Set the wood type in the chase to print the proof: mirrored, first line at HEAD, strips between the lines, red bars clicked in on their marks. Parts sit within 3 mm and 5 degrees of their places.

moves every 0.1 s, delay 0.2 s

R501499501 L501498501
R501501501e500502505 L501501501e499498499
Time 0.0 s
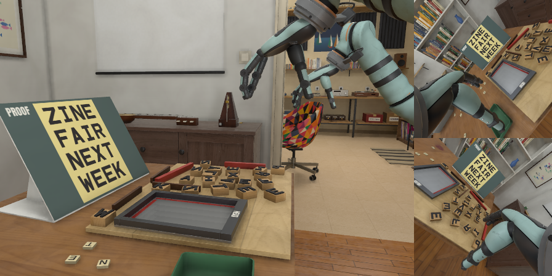C510 R579517470499600501409499540081t513490603i518589604m503589605e650525451 L535506384500600499592500461081t513510603i518411604m503410605e578490309

R501506500e501509514 L502506500e497496494
R501513500e501516519 L502513500e494499492
R501519501e500522520 L501519501e493504493
R501524501e502524521 L500523501e494508494
R501525501499500500500e502524519 L500524501e495510495
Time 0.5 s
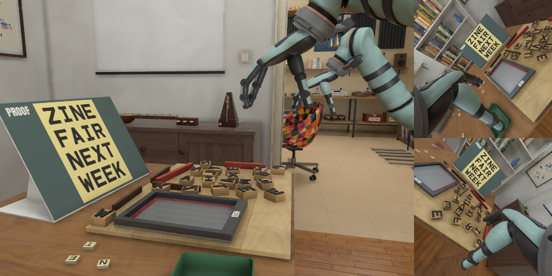C510 R579522470499600501409499541081t513490603i518589604m503589605e651529456 L535511384500600499592500461081t513510603i518411604m503410605e577490307

R501522500e500522516 L501521500e494511496
R502519500e498522513 L502519500500500499500e494511497
R502518501e497521510 L502518500e494512498
R501518501e496521510 L501517500500500500500e494512498
R501519500e496521512 L501518500e494512498
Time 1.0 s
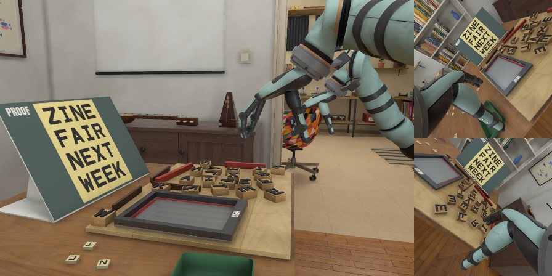C510 R579535470499600501409499541081t513490603i518589604m503589605e652543466 L534525384501600499592499461081t513510603i518411604m503410605e574495304

R501518500e495522510 L501518501e494512498
R502518501e495521511 L502518501e494512498
R502518501e495521513 L502517500e494511498
R501517500e493520514 L502516500e494510498
R501513500e490520510 L502513500e493507498
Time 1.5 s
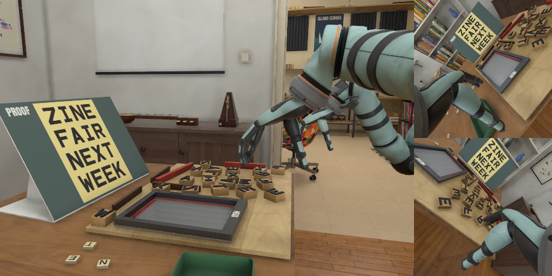C510 R579547470499600501409499541081t513490603i518589604m503589605e650555472 L534536384500600499592499461081t513510603i518411604m503410605e571502302

R502507500e489515509 L501506500500500501500e494502498
R502500500e494504512 L501499500
hold
hold
R502500500500500500500
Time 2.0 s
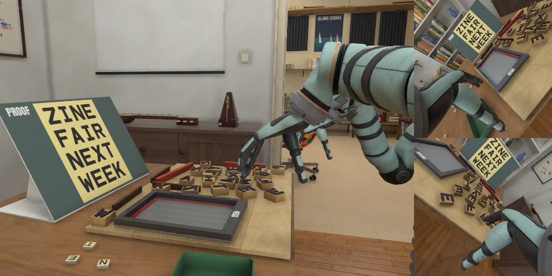C510 R579551470499600501409499541081t513490603i518589604m503589605e646564477 L534541384499600499592500461081t513510603i518411604m503410605e568504301

L501500501
Re500498508
Re500490529
R501498500e500479551
Re499468559
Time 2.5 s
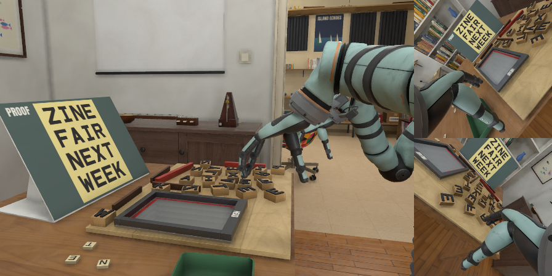C510 R579552470499600501409499541081t513490603i518589604m503589605e646563480 L535541384500600499592500461081t513510603i518411604m503410605e568504301

Re498460559
R502499500e497455553
Re496451545
Re494448538
Re493447531
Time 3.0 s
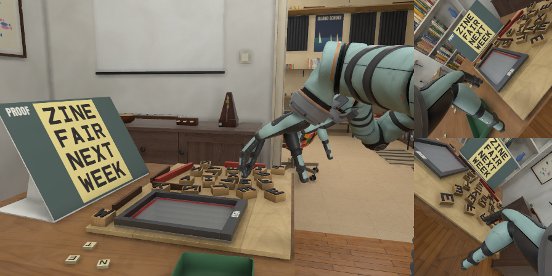C510 R579552470499600501409498541081t513490603i518589604m503590605e645545508 L535541384500600499592500461081t513510603i518411604m503410605e568504301

Re493447525
Re494457516
R501498501
hold
hold
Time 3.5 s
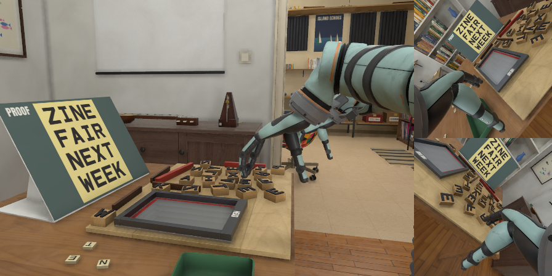C510 R579552470499600501409498541081t513490603i518589604m503590605e642518524 L535541384500600499592500461081t513510603i518411604m503410605e568504301

hold
B505501502
B516503505
B529505509
B540507513
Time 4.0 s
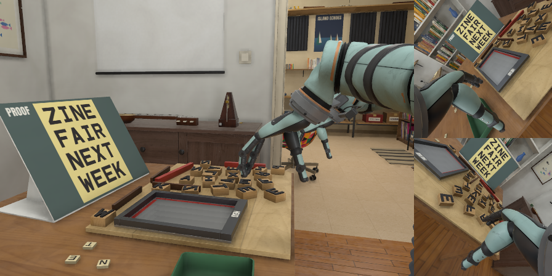C510 R578551470498600501408498540081t513490603i518589604m503590605e641517524 L534540384499600499592501462081t513510603i518411604m503410605e567504301

B549508516
B554509518
B555510518
B554510517
B549509516
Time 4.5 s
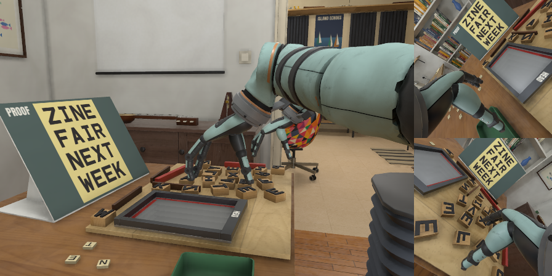C510 R547552471499600500406499535081t513490603i518589604m503590605e611517528 L508541382500600499594500467081t513510603i518411604m503410605e549504301

B540507513
B529505510
B517503506
hold
hold
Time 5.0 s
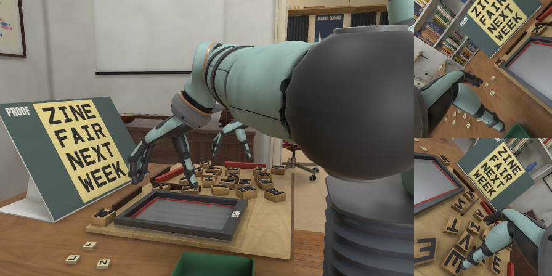C510 R521552469499600500405499530081t513490603i518589604m503590605e580516530 L487541379500600499596500472081t513510603i518411604m503410605e531504300

R503498500
hold
hold
hold
hold
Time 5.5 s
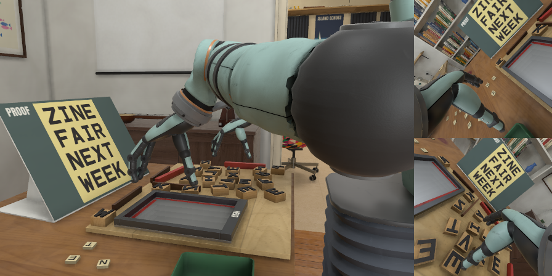C510 R522551469499600500405499530081t513490603i518589604m503590605e578517530 L488541379500600499596500472081t513510603i518411604m503410605e530504300

hold
hold
hold
R492500496500498500500t500505501i500495501m500495500 L494495496
R484502492500496500500t500510501i500490501m500489500 L488491491
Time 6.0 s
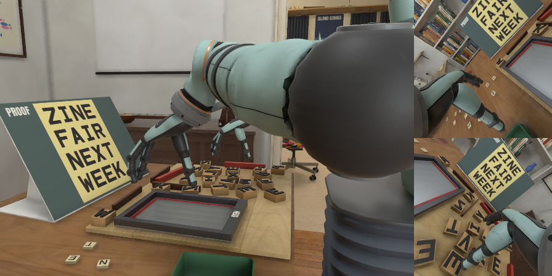C510 R522552469499600500405499530081t513490603i518589604m503590605e578517530 L488541379500600499596500472081t513510603i518411604m503410605e530504300

R477503488500495500500t500511501i500488501m500488500 L483488487
R472503485500494501500t500512500i500489500m500488500 L479486483
R467504482500493501500t500505500i500498500m500499500 L475484481
R465504481500492501500t501519500i500489500m500494500 L472483479
R468505482500492501500t500502500i500498500m500497500 L473483480
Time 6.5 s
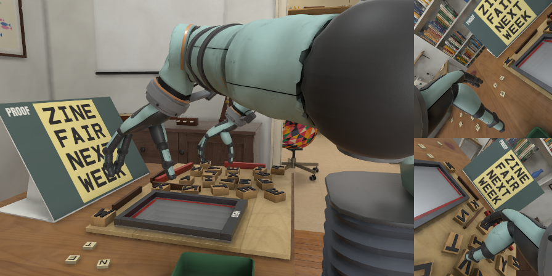C510 R510554463499600501402499521060t513503605i518575606m503576605e572519524 L478536372500600499596500472081t513510603i518411604m503410605e531501298

R472506485500493501500t500514499i500491500m500494500 L475484482
R480510490499495501500t499494500i500502500m500499500 L478484484
R489514495499496502500 L480485486
R496514498t500492500 L484488488
R500512500500499501500 L487490490
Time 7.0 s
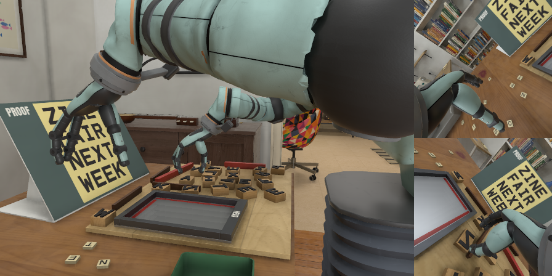C510 R494559455499600501400499509046t513512605i518570606m503572605e563523514 L463528362500600499596500472081t513510603i518411604m503410605e532497297

R502506501 L490491492
L493493494
R501499500 L497496496
hold
hold
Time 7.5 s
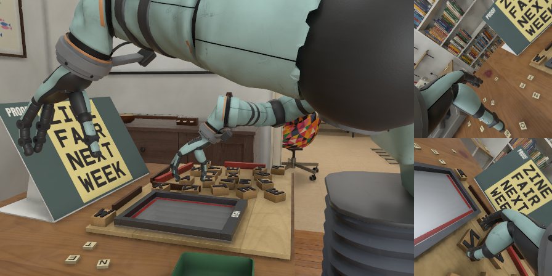C510 R494564455498600501400498507054t513506605i518572606m503573605e564526513 L457524357500600499596500472081t513510603i518411604m503410605e530497299

hold
L501498501
R501498501
R502497502
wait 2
R501498500
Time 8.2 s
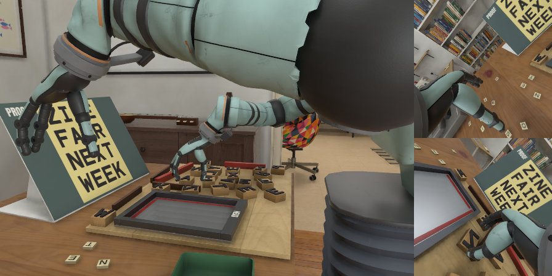C510 R494563455498600501400498507054t513506605i518572606m503573605e564526513 L456524356500600499596500472081t513510603i518411604m503410605e530497299

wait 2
R502501501
R502503501
R502504500
R502504500
R501504501
R501505500
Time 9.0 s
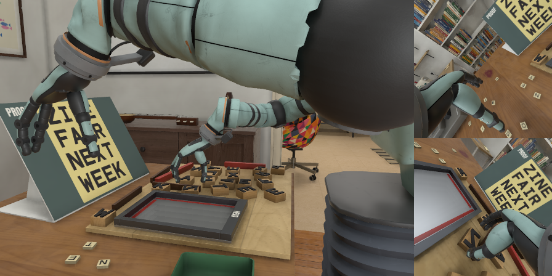C510 R494565455498600501400498507054t513506605i518572606m503573605e564527513 L456524356500600499596500472081t513510603i518411604m503410605e530497299

R501504500
R502504500
R502504500
R501504501
R501504501
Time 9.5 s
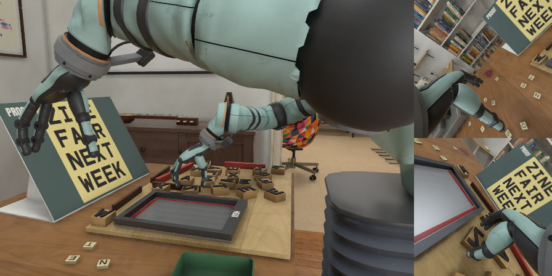C510 R494568455498600501400498507054t513506605i518572606m503573605e565529513 L456524356500600499596500472081t513510603i518411604m503410605e530497299

R502504500
R502504500
R501503501
R501501501
hold
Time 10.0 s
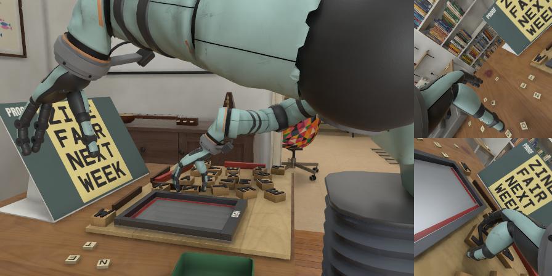C510 R494571455498600500400498507054t513506605i518572606m503573605e566530512 L456524356500600499596500472081t513510603i518411604m503410605e530497299

hold
Rt500503500i500499500m500497500
Rt500505500i500496500m500495500
Rt500505500m500495500
Rt500505500i500496500m500495500
Rt500504500i500496500m500495500
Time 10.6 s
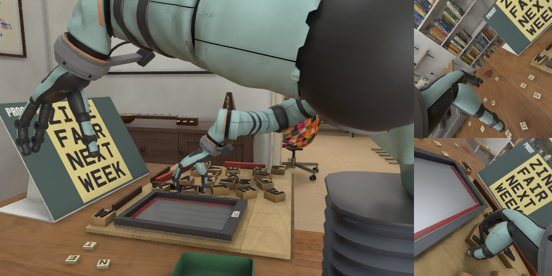C510 R494572455498600500400498507048t513509605i518570606m504569605e566530512 L456524356500600499596500472081t513510603i518411604m503410605e530497299

Rt500504500i500495500
Rt500502500i500499500m500499500
Rt500507499i500497499m500499499
Rt501513498i500494499m500497499
Rt501513498i500493499m500496499
Rt501514498i500491499m500493499
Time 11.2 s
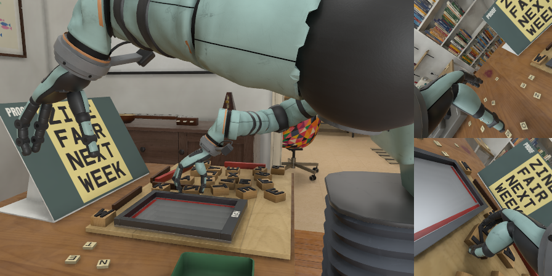C510 R494572455498600500400498507042t513512605i518566606m504566605e566530512 L456524356500600499596500472081t513510603i518411604m503410605e530497299

Ri500490499
hold
Rt500514498
hold
R501497501
R501490501
R501481500500501499500t501513498i499492499m500495499
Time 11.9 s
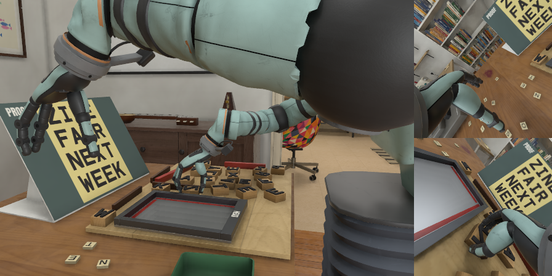C510 R494572455498600500400498507039t513513605i518565606m503565605e566530512 L456524356500600499596500472081t513510603i518411604m503410605e530497299

R502475494500502499500
R503473486499503500500i499493499
R506480473499504500500
R508490461500504500500
R509496456501504500500
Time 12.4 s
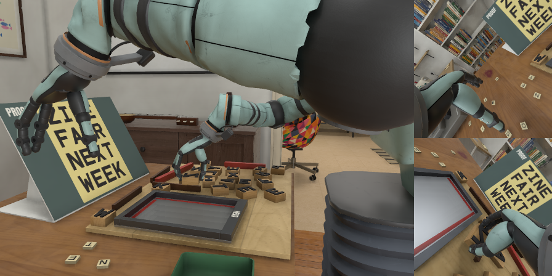C510 R495561450499600500401499511039t513513605i517565606m503565605e562527511 L456524356500600499596500472081t513510603i518411604m503410605e530497299

R510498456500505500500e481501465
R510498456500505500500
R510498456500504500500
R510497457500504500500
R510497460499504500500
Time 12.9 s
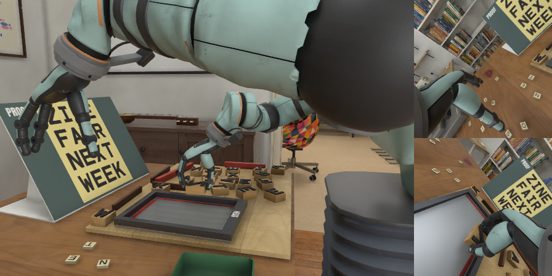C510 R499560426499600501402499520039t513513605i517565606m503565605e552528493 L456524356500600499596500472081t513510603i518411604m503410605e530497299

R509498464499503500500
R508499469500503500500
R507503477500503501500
R505508484
R503511492
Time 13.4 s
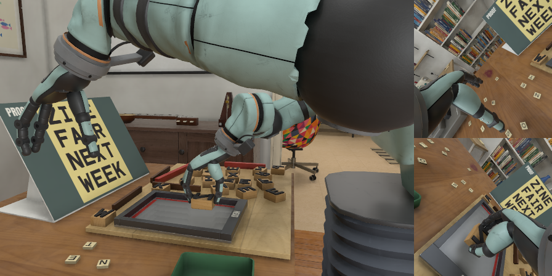C510 R503560405500600500404500527039t513513605i517565606m503565605e548528472 L456524356500600499596500472081t513510603i518411604m503410605e530497299

R502510498
R502505500
R502501501
hold
hold
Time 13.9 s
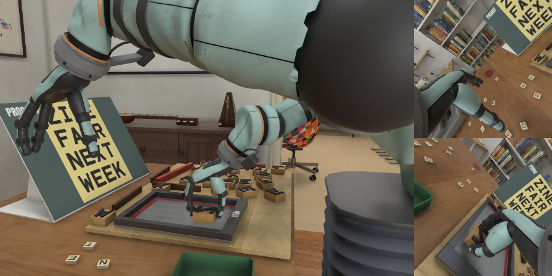C510 R504565402499600500404499527039t513513605i517565606m503565605e549530468 L456524356500600499596500472081t513510603i518411604m503410605e530497299

hold
R501500501500501500500
R501503501
R502504500
R502504500
R502503501
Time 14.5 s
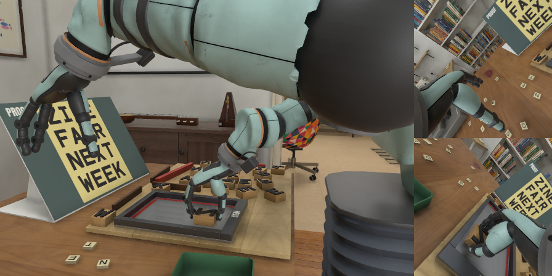C510 R504567402499600500404499528039t513513605i517565606m503565605e549531468 L456524356500600499596500472081t513510603i518411604m503410605e530497299

R502503501t500513498
R501504501
R501504501
R502504500
R502503500
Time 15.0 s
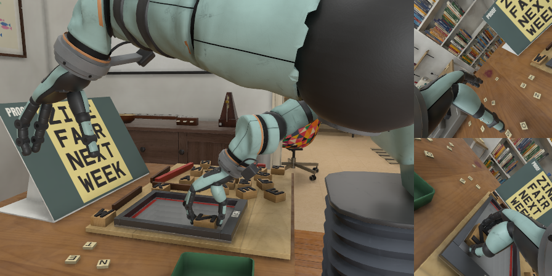C510 R504570402499600500404499528039t513513604i517565606m503565605e550532468 L456524356500600499596500472081t513510603i518411604m503410605e530497299

R501497501
R501497501
hold
hold
hold
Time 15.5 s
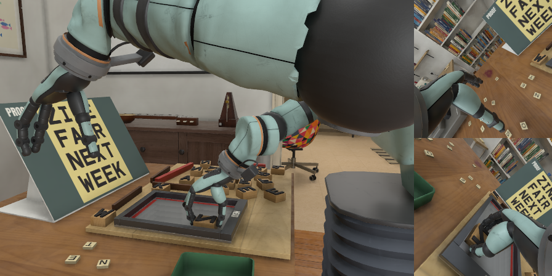C510 R504570402499600500404499528039t512513604i517565605m503565605e550532468 L456524356500600499596500472081t513510603i518411604m503410605e530497299

hold
R501500500t500514498i501491499m500494499
R501501498
R501501497
R501502497t501514498
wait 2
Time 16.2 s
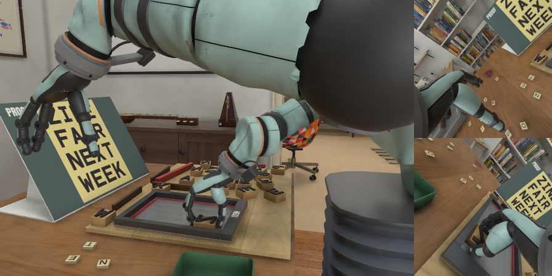C510 R504571401499600500404499528039t512513604i518565606m503565605e550532467 L456523356500600499596500472081t513510603i518411604m503410605e530497299

hold
Rt503513498i499492499
hold
hold
R501498500
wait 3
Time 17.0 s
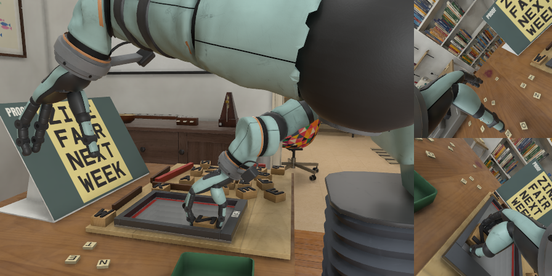C510 R504570401499600500404499528039t513513604i517565606m503565605e550532467 L456524356500600499596500472081t513510603i518411604m503410605e530497299

R501498501
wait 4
Rt500507499i500496499m500497499
Rt500499500i500499500m500499500
Ri500501500m500501500
Rt500499500i500502500m500502500
Rt500499500i500503500m500503500
Rt500498500i500503500m500503500
Rt500497500i500503500m500503500
Rt500498500
Ri500501500
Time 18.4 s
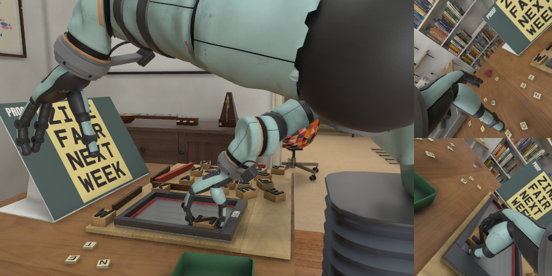C510 R504570401499600500404499528047t513509604i518569606m503568605e550532467 L456524356500600499596500472081t513510603i518411604m503410605e530497299

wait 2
R502492500t500501500
R501484500500499500500
R501478502501492501500
R501475505500485501500
R501480514500483500500
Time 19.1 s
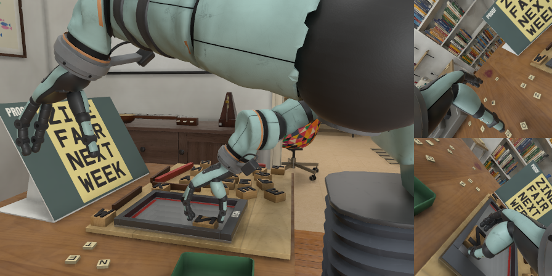C510 R504566401499600500403499526048t513509604i518570606m503570605e549531467 L456524356500600499596500472081t513510603i518411604m503410605e530497299

R502487522500483499500
R502493526500483499500
R501497527500483500500
R502498527500482500500
R503498526500482500500
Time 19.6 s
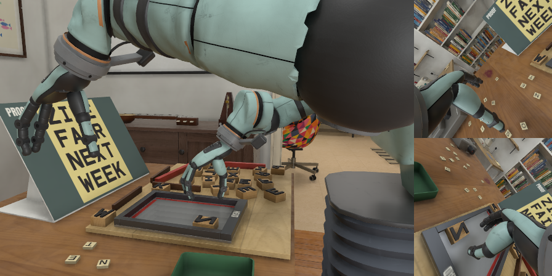C510 R504559411499600500400499493048t513509604i518570606m503570605e549528482 L456524356500600499596500472081t513510603i518411604m503410605e530497299

R503499526500483500500
R503500527500483499500
R502499527500483499500
R502499527500483500500
R502499526500482500500
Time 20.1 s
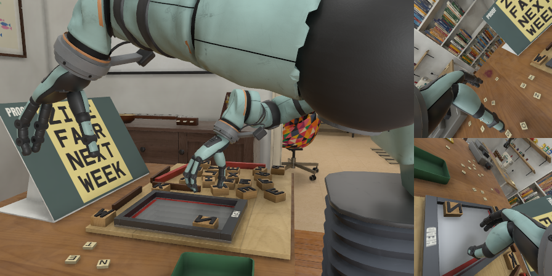C510 R506559425499600500408499460048t513509604i518570606m503570605e556526502 L456524356500600499596500472081t513510603i518411604m503410605e530497299

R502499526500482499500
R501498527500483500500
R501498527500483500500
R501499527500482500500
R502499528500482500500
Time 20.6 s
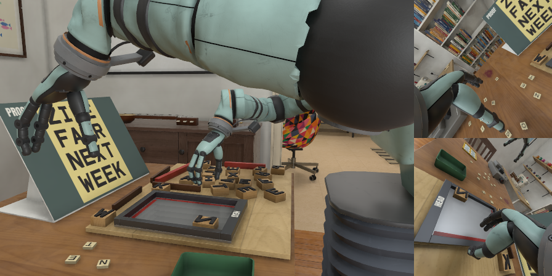C510 R506559440499600500427499432048t513509604i518570606m503570605e564523516 L456524356500600499596500472081t513510603i518411604m503410605e530497299

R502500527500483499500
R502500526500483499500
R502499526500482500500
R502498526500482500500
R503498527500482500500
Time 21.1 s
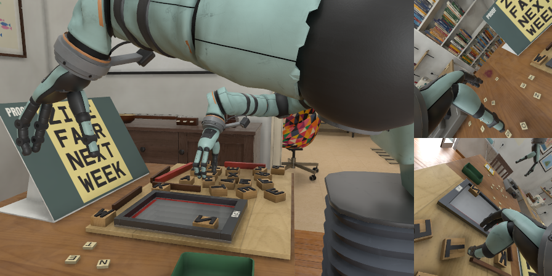C510 R507559455499600499454499411048t513509604i518570606m503570605e570520523 L456524356500600499596500472081t513510603i518411604m503410605e530497299

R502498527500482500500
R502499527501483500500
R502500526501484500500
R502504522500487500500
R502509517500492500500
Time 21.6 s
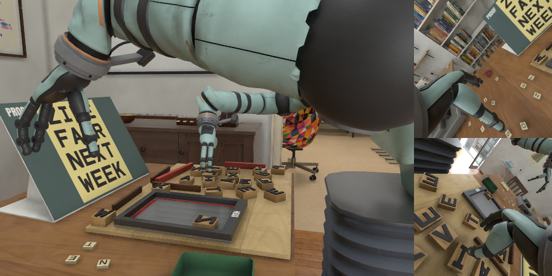C510 R508559470500600498486498401048t513509604i518570606m503570605e573518526 L456524356500600499596500472081t513510603i518411604m503410605e530497299

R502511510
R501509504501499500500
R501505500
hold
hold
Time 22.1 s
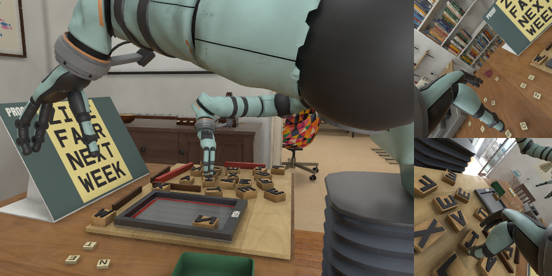C510 R508564476500600498497498400048t513509604i518570606m503570605e573519525 L456524357500600499596500472081t513510603i518411604m503410605e530497299

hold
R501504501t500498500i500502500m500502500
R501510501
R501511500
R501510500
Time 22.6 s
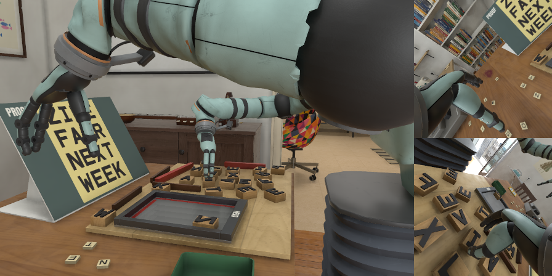C510 R508566476500600499497499400049t513509604i518571606m503570605e573520525 L456524356500600499596500472081t513510603i518411604m503410605e530497299

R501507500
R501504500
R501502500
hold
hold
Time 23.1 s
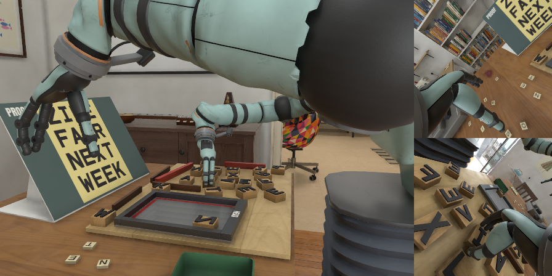C510 R508571476500600499497499400051t513508604i518572606m503571605e573523524 L456524356500600499596500472081t513510603i518411604m503410605e530497299

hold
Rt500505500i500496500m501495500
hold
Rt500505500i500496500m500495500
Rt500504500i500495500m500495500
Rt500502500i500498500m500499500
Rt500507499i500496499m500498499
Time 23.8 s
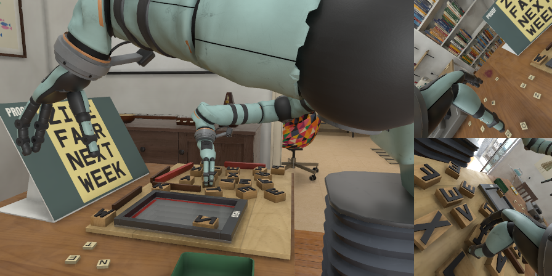C510 R508571476500600499497499400044t513511605i518568606m504567605e573523524 L456524356500600499596500472081t513510603i518411604m503410605e530497299

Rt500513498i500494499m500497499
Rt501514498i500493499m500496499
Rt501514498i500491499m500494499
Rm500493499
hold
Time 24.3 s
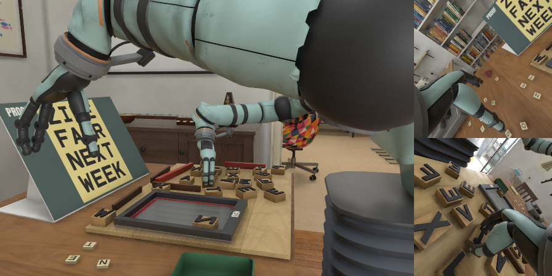C510 R508571476500600499497499400040t513514604i518566605m503566605e573523524 L456524356500600499596500472081t513510603i518411604m503410605e530497299

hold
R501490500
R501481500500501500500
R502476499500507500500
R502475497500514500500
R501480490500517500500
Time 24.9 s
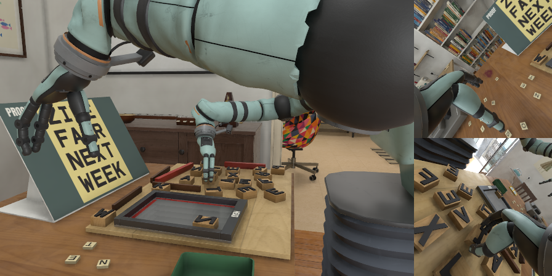C510 R508568476500600499496499400039t513514604i518565605m503565605e573521525 L456524356500600499596500472081t513510603i518411604m503410605e530497299

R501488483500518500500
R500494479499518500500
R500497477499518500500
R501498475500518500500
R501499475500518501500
